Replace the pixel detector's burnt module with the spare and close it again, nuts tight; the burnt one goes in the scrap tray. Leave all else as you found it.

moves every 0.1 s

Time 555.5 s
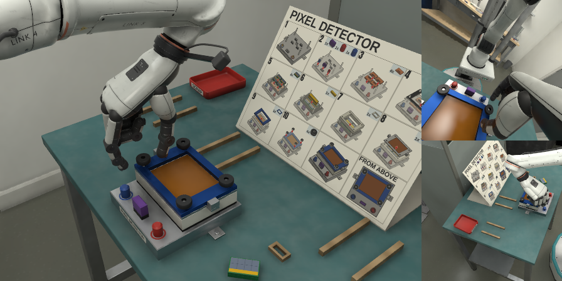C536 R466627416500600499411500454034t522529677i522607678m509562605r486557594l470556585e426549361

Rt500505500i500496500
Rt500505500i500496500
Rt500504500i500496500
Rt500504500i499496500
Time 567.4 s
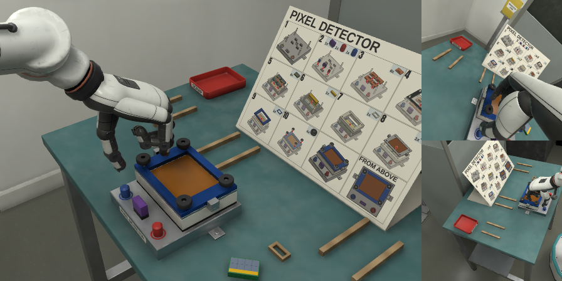C536 R466627417500600500589500546042t521522677i521610678m509562606r486558593l470556584e387544310

hold
hold
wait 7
R500500499500504500500
R500500499500512500500
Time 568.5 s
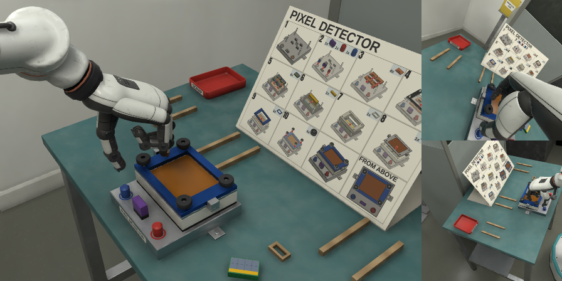C536 R466627417500600500591500542042t521522677i521610678m509562606r486557594l470555585e387544310

R500500500500518500500
R501500500500520500500
R501500500499520500500
R500500500499520500500
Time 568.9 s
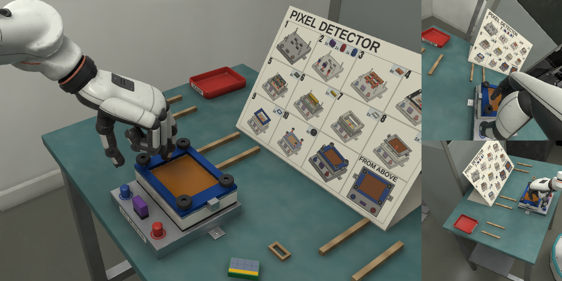C536 R466627417500600500599500513042t521522677i521610678m509562606r486557594l470555585e392542314

R500500501499520500500
R500501500499520500500
R501501500499519500500
R501500500499519500500
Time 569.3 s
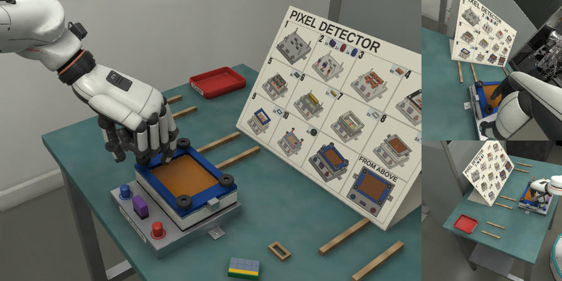C536 R466627417501600500599499487042t521522677i521610678m509562606r486557594l470555585e396540322

R500500500500520501500
R500500500500520501500
R500500500499520500500
R500500500499520500500
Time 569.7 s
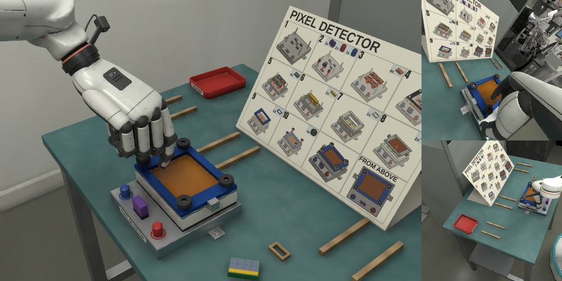C536 R467627417501600500590500457042t521522677i521610678m509562606r486557594l470555585e400540331

R500500500499521501500
R500501499499522501500
R501501499499522501500
R501500500500522501500
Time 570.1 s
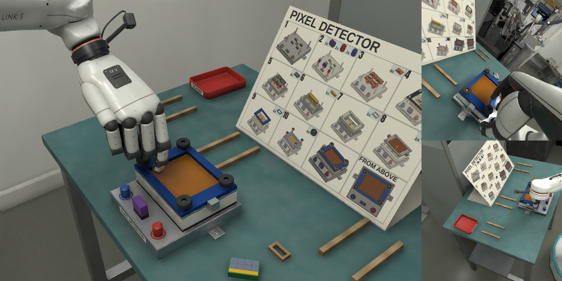C536 R467627417500600500571500430042t521522677i521610678m509562606r486557594l470555585e404540342

R500500500500522500500
R500500499499523500500
R500500499499523501500
R501500499500524501500
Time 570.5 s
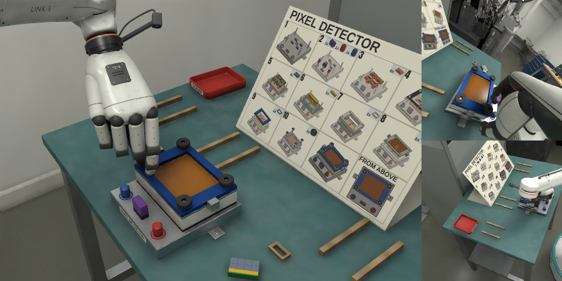C536 R467627417500600500538500408042t521522677i521610678m509562606r486557594l470555585e408542352

R501501499500525501500
R501501498500526501500
R500500498500527500500
R500499499500528500500
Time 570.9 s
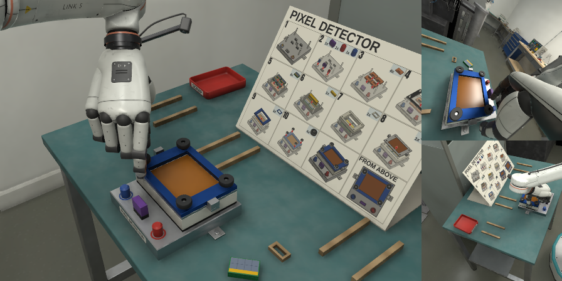C536 R467627417501600500503500400042t521522677i521610678m509562606r486557594l470555585e414545359

R501500499500529501500
R501500499500530501500
R500500498500530501500
R500500498500530501500
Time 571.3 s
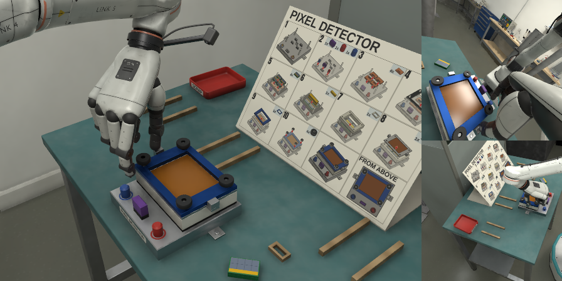C536 R467627416500600499453499412042t521522677i521610678m509562606r486557594l470555585e420548364

R500500499501529500500
R500500499501527500500
R500498498501525500500
R500499498501523500500
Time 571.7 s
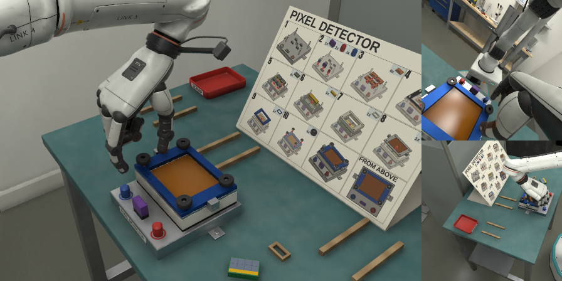C536 R467627416500600499424500435042t521522677i521610678m509562606r486557594l470555585e425549363

R500499498501521500500
R500499498501515501500
R499499499501507501500
R499499499
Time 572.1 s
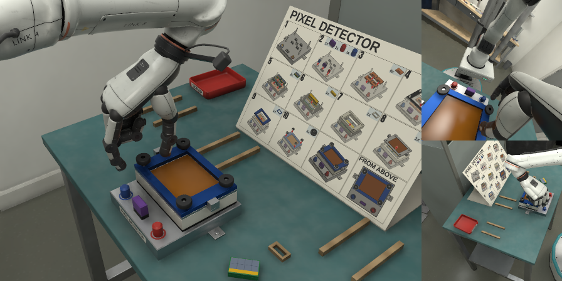C536 R466627416499600499411499454042t521522677i521610678m509562606r486557594l470555585e426549361

hold
hold
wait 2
R500499499t500505500i500497500
Rt500506500i500495500
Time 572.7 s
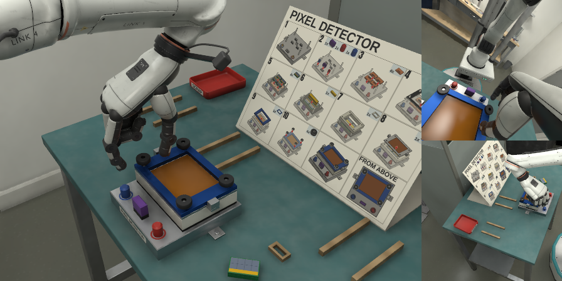C536 R466627416499600500411499454041t521523677i521610678m509562606r486557594l470555585e426549361

Rt500506500i500495500
Rt500505500i500495500
Rt500505500i500495500
Rt500505500i500495500
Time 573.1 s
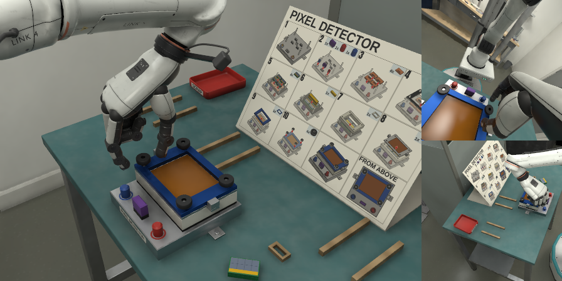C536 R466627416499600500411499453030t521531677i522603678m509562606r486557594l470555585e426549361

Rt500505500i499495500
Rt500505500i499495500
Rt501505500i500495500
Rt500505500i500494500
